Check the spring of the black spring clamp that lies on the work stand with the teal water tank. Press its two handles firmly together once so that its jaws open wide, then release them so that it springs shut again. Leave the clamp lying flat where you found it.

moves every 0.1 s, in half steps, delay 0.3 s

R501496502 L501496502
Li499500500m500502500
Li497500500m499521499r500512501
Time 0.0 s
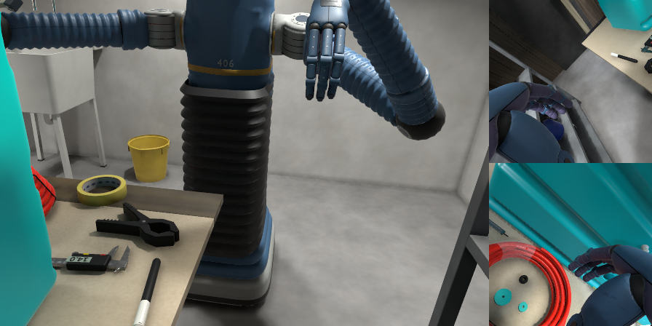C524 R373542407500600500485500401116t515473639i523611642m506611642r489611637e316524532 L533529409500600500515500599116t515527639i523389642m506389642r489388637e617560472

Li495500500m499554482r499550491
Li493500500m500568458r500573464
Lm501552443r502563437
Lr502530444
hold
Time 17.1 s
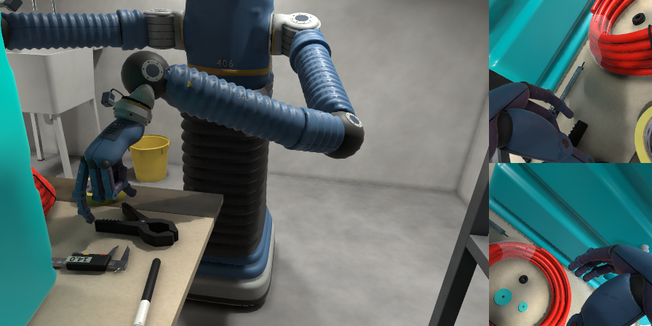C524 R373542407500600500485500401116t515473639i523611642m506611642r489611637e316524532 L445578389500600500543500590058t515509641i515408642m506466580r492468570e563565456

L516422562
L516444562
L515464551
R503496501 L509482532
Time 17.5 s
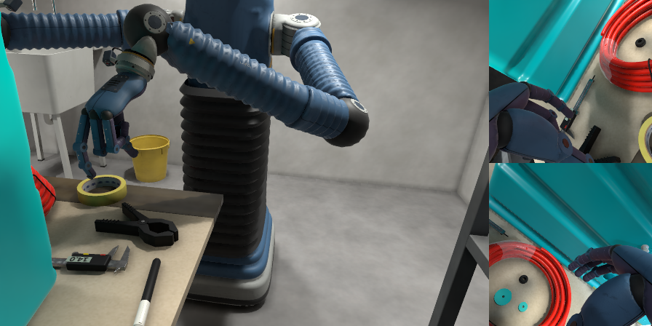C524 R373541407500600500485500401116t515473639i523611642m506611642r489611637e316524532 L446559397499600500543500590058t515509641i515408642m506466580r492468570e564558454

hold
hold
hold
hold
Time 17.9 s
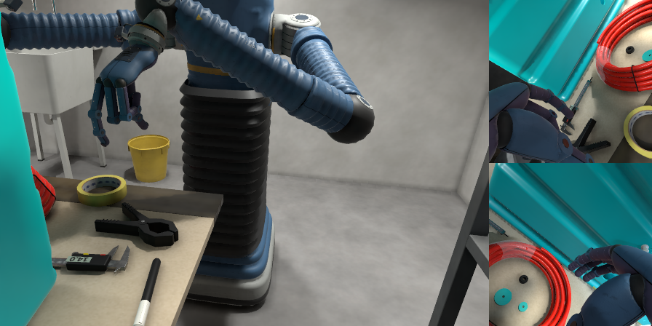C524 R373542407500600500485500401116t515473639i523611642m506611642r489611637e316524532 L448553406500600500543500590058t515509641i515408642m506466580r492468570e566557453

hold
hold
hold
hold
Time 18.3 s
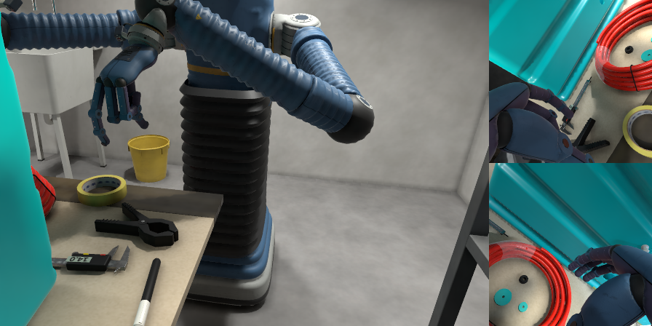C524 R373542407500600500485500401116t515473639i523611642m506611642r489611637e316524532 L448553406500600500543500590058t515509641i515408642m506466580r492468570e566557453

hold
hold
hold
hold
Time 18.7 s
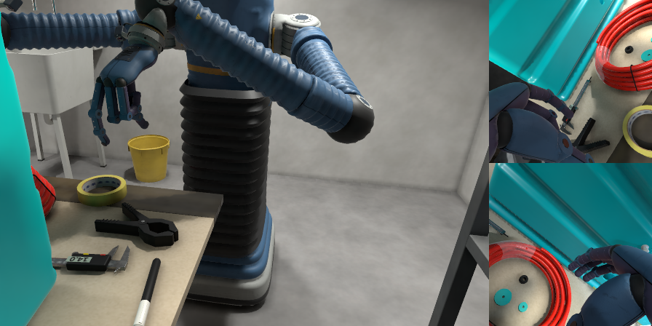C524 R373542407500600500485500401116t515473639i523611642m506611642r489611637e316524532 L448553406500600500543500590058t515509641i515408642m506466580r492468570e566557453

hold
hold
hold
hold
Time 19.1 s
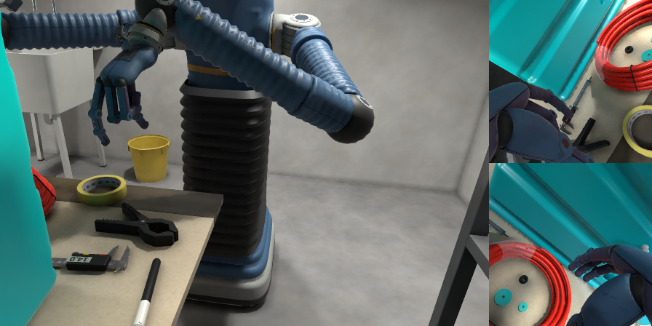C524 R373542407500600500485500401116t515473639i523611642m506611642r489611637e316524532 L448553406500600500543500590058t515509641i515408642m506466580r492468570e566557453

done
